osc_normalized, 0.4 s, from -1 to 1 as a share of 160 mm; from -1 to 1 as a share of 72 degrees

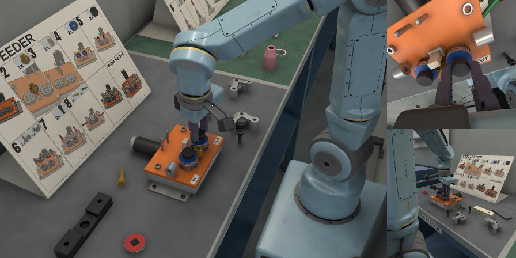R 353 160 88, 0 0 -100, -22 -98 0, 25. Camera 63 773 698, 33 -68 -66, -91 -41 -3

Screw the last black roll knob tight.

[0.045, -0.036, -0.001, 0.001, 0.001, -0.600, 0.57]
